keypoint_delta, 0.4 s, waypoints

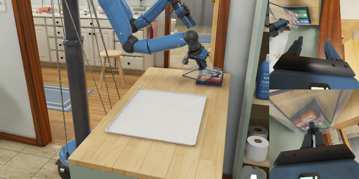R 364 499 1493, 42 80 43, -71 0 70, 13. L 339 324 1756, 54 77 -35, 55 0 84, 70. Base. Camera 611, -1 39 92, 100 2 0

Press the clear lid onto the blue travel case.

R554499522460501539472501510 L500500500 B500500500
